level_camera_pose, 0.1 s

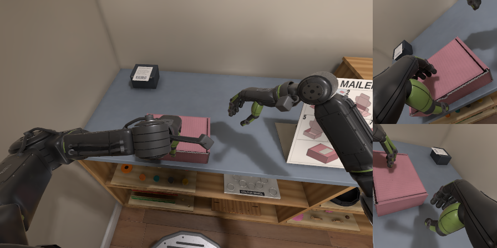R 167 420 379, -26 96 -3, -63 -15 76, 31, tips 15 24 124, 21 70 125, 4 70 125, -12 71 122, -28 73 109. L -35 452 307, 2 100 9, -11 9 -99, 69, tips 15 -6 126, 21 -89 126, 4 -91 125, -13 -91 122, -27 -92 108. Base. Head 6 50. Camera 574, 0 77 64, 100 0 0
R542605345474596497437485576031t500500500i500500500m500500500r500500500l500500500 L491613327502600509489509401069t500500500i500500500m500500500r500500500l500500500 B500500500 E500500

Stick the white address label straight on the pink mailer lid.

Rt500501500r500501500 L494611339502598518488518402045t500488498i500507500m500504500r500501500l500501500
